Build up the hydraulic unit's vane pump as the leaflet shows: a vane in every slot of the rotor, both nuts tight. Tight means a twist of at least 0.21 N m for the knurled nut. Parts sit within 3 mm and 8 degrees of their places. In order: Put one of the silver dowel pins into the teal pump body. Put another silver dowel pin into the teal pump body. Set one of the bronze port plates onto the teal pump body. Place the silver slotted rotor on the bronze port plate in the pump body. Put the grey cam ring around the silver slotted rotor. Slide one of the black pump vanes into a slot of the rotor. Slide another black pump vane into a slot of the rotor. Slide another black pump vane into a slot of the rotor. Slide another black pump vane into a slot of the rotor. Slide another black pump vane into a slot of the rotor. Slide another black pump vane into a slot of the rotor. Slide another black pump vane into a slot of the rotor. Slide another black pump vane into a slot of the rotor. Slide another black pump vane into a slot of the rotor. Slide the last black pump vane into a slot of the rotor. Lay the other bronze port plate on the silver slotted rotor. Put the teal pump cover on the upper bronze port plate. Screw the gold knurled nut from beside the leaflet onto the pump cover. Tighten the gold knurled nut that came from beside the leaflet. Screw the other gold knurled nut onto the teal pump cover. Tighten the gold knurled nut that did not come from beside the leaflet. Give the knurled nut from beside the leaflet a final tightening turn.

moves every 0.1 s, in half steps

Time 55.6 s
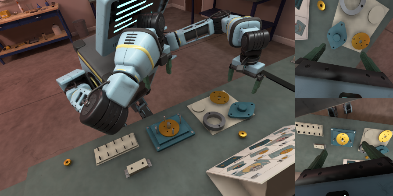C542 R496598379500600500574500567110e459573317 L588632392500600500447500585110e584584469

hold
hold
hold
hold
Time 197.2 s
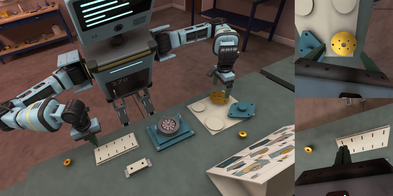C542 R414653348500600500594500535002e339600355 L574653412500600500483500599110e587599488

R554472512500526500500e553480465
R562480513500530500500e563480462
R567484513500532500500e565484463
R570484515500532500500
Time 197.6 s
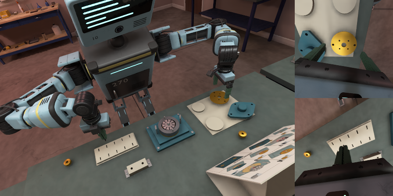C542 R428647351500600500599500512002e351596347 L574653412500600500483500599110e587600488

R570484515499532498500
R568486515499534498500
R568486515502534499500
R569484513502532499500
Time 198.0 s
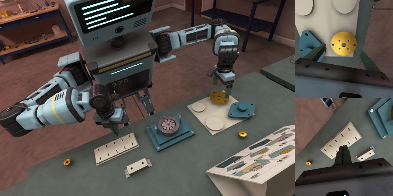C542 R443644355500600500599500487002e367593341 L574653412500600500483500599110e587600488

R569484513499532498500e570478489
R568486515499532498500
R568486515500532500500
R566490516500532500500
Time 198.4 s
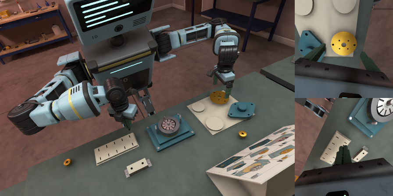C542 R456641357500600500594500467002e383590339 L574653412500600500483500599110e587599488

R568490515499534498500
R568496515499532498500
R567498513500532500500
R567500513500532500500
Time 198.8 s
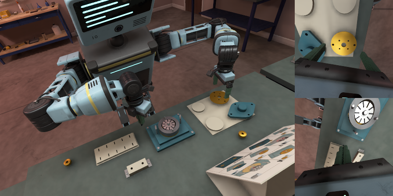C542 R473639361500600500581500442002e399588340 L574653412500600500483500599110e587599488

R567500513500532500500e566488512
R567500513499532498500
R567500513499532498500
R567502513499532498500
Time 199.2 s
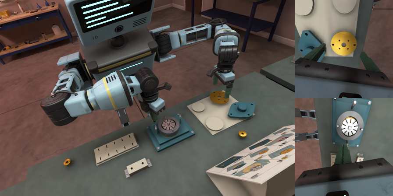C542 R487639364500600500564500424002e413586343 L574653412500600500483500599110e587599488

R567502513500532500500
R565502514500532500500
R561506514500530500500
R549512512499524498500
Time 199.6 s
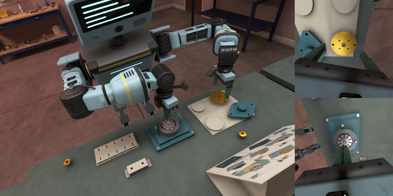C542 R502640367500600501545501410002e427586348 L574653412500600500483500599110e587599488

R530522506499514498500
R513530501500506500500
R504532500500502500500
R502530499
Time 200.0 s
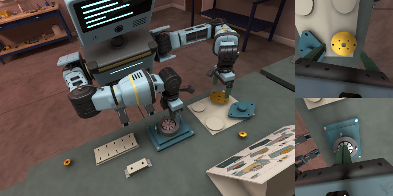C542 R506646368500600500538500408002e431589350 L574653412500600500483500599110e587599488

R500522500
R500512500
hold
hold
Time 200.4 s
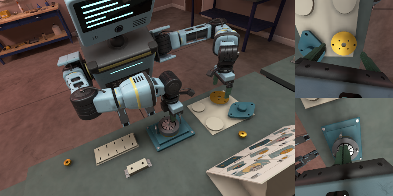C542 R506649368500600500538500408002e431591350 L574653412500600500483500599110e587599488

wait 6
R500502500500502500500
R501504502
R501504502
R501504502
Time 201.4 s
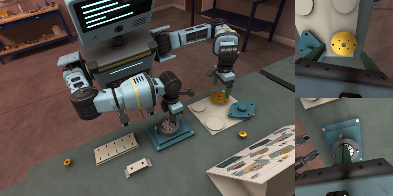C542 R506649368500600500537500407002e431591350 L574653412500600500483500599110e587599488

R500504500
R500504500
R500504500
hold
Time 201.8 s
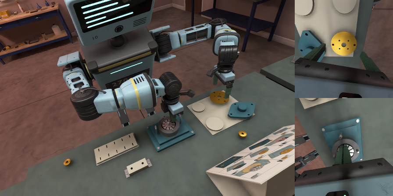C542 R506650368500600500537500407002e431592350 L574653412500600500483500599110e587599488

hold
R499500503
R501502502
hold
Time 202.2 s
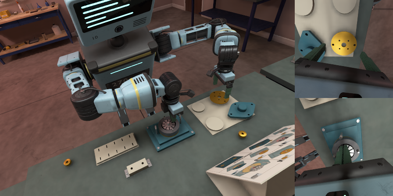C542 R506651368500600500538500407002e431592350 L574653412500600500483500599110e587599488

R500502500
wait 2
R500502500
R500504500
R500508500
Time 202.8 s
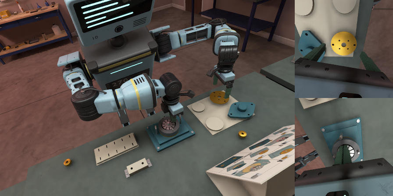C542 R506651368500600500537500407002e431592350 L574653412500600500483500599110e587599488

R500510500
R500510500
R500508500500500500514
R500504500500500500512
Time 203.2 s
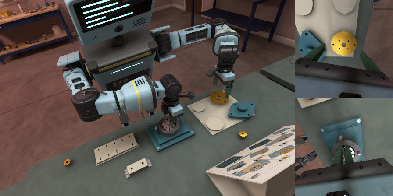C542 R506653368500600500537500407009e431593350 L574653412500600500483500599110e587599488

hold
hold
hold
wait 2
R500500500500500500504
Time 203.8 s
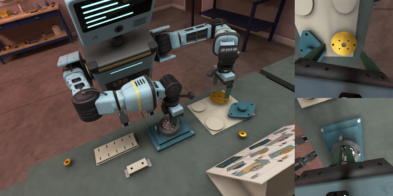C542 R506653368500600500537500407014e431594350 L574653412500600500483500599110e587599488

hold
hold
R500500500500500500497
hold
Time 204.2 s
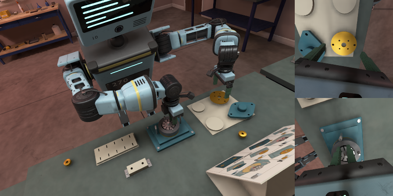C542 R506653368500600500537500407018e431594350 L574653412500600500483500599110e587599488

hold
R500494500
R500486500
R500472500
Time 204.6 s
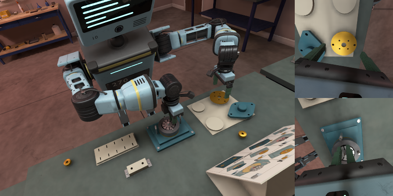C542 R506652368500600500538500407015e431593350 L574653412500600500483500599110e587599488

R497458499
R495450498500496500500
R489454498500490500503
R479466495500480500500
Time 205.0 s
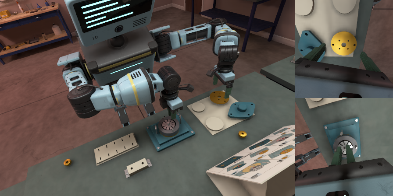C542 R505643368500600500540500408015e430588350 L574653412500600500483500599110e587599488

R470478494500472500503
R463486492500466500500
R460488491500464500500e461490482
R459490492500464500500
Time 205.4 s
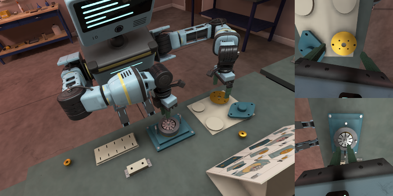C542 R497639366500600500561500421020e422586347 L574653412500600500483500599110e587599488

R459492492500464500504
R460494491501464502500
R460492491501464502500
R460492491500464500500
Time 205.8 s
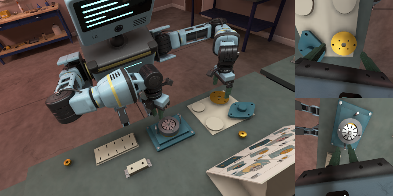C542 R488637364500600500581500441024e414586343 L574653412500600500483500599110e587599488

R460492491500464500505
R460490491500464500500
R460490491500464500500
R459490492501462502500
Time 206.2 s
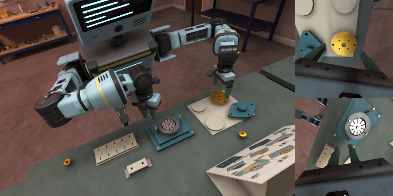C542 R480635362501600500594499465029e406586341 L574653412500600500483500599110e587599488

R459490492501462502504
R460490491500464500500
R460492491500464500500
R459492492500464500500
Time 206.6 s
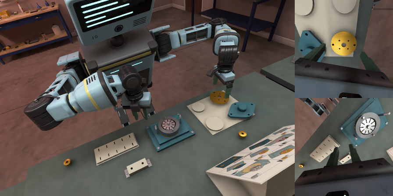C542 R472633361501600500599499489033e397587340 L574653412500600500483500599110e587599488

R460490491500464500504e461496498
R460490491501464502500
R460492491501464502500
R460494491500464500500
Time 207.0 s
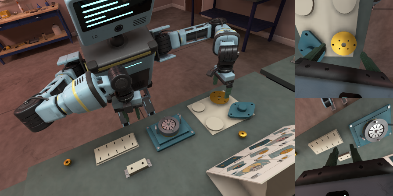C542 R462631359500600500598500520037e388587339 L574653412500600500483500599110e587599488

R459492492500464500504
R459490492500464500500
R460490491500464500503
R460490491498464501500
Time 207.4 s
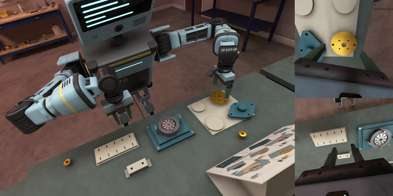C542 R453629357501600500589499546044e379589339 L574653412500600500483500599110e587599488

R460490491499464503500
R460490491501464502500
R460490491500464500504
R460492491500464500500e459498509
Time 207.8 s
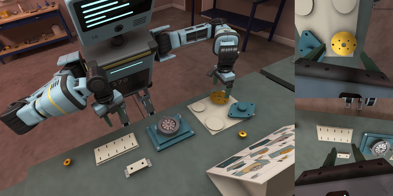C542 R446627355500600500575500566048e371590341 L574653412500600500483500599110e587599488

R460492491500464500500e457490512
R463492492501466502500e464492511
R467492493501472502500
R479496495500480500500
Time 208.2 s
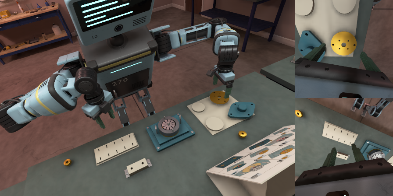C542 R437625353500600500554500584048e363589343 L574653412500600500483500599110e587599488

R488498496500490500505
R495498498500496500500
R500500500500500500497
R500500500500500500500
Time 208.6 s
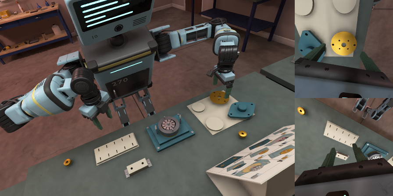C542 R435624353500600500550500587050e361589343 L574653412500600500483500599110e587599488

R500500500
hold
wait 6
L500502500
L500506500
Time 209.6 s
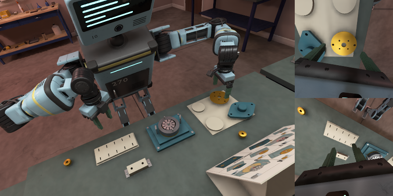C542 R435624353500600500549500587050e361589343 L574653412500600500483500599110e587599488

L499512503
L499516503
L500522500
L500528500
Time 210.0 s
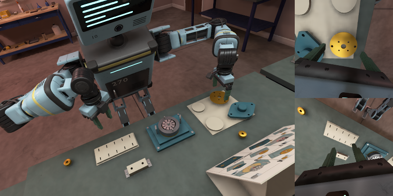C542 R435624353500600500549500587050e361589343 L574657412500600500483500599110e587599488

L500532500
L500530500
L499526498
L499520498
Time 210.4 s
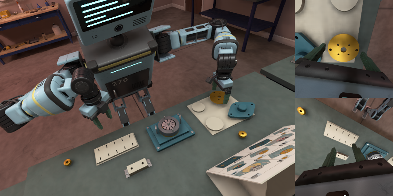C542 R435624353500600500549500587050e361589343 L574664412500600500483500599110e587600488

L500514500
hold
L500502500
hold
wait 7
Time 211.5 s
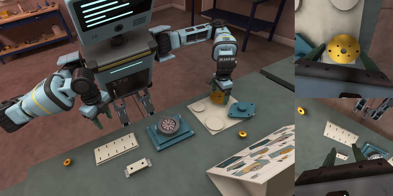C542 R435624353500600500549500587050e361589343 L574665412500600500483500599110e587600487

L500500500500500500460
L500500500500500500460
L500500500500500500460
L500500500500500500490
L500500500500500500490
L500500500500500500490
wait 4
L500498500
L500494500
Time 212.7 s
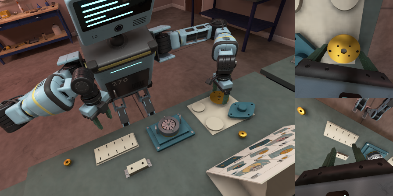C542 R435624353500600500549500587050e361589343 L574665412500600500483500599100e587600487

L500484500
L498472501
L492460496
L486448490
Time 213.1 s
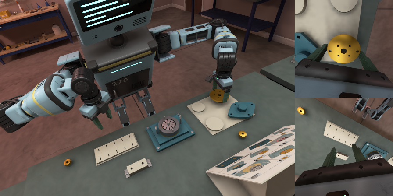C542 R435624353500600500549500587050e361589343 L574661412500600500483500599100e587600488

L473442485
L464440477
L455440472
L449442468
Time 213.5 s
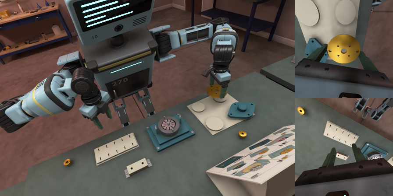C542 R435624353500600500549500587050e361589343 L566648407500600500483500599100e588596481

L439456463
Re499500498 L433470457e499456430
L427482453e494454421
L424490450e489462414
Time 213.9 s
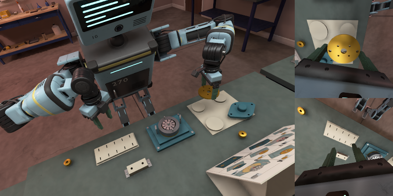C542 R435625353500600500549500587050e361590343 L552641398500600500483500599100e588588466

L420496451e486472411
L420496451e479472410
L422498450e473474412
Re498498501 L422500450e466478410
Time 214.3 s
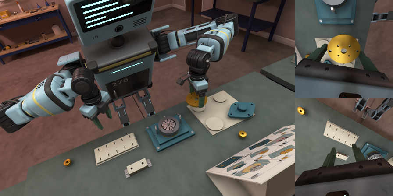C542 R435625353500600500549500587050e362590343 L535641387500600500483500599100e584583446

L422496450e463480413
L420496451500500500500e457482414
L417496450e451484416
L420496453e450488423
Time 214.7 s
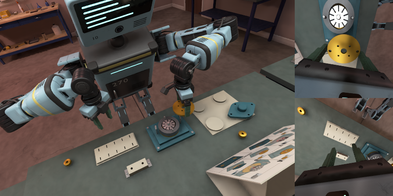C542 R435625353500600500549500587050e361589344 L519641378500600501483499599100e574579427

L427496455e449488432
L437500462e453494443
L450504470e462500456
L464506477e471500468
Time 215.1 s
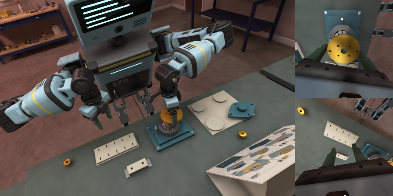C542 R435625353500600500549500587050e361589344 L503641368500600501483500599100e564578414

L477512485e482504479
L488514492e491506488
L495516498e495508493
L497516499e499506496
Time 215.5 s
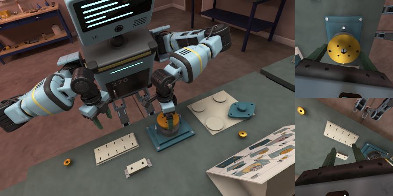C542 R435624353500600500549500587050e361589344 L500645365500600500483500599100e561579411

L501516502
L500508500
L501508502
L500502500
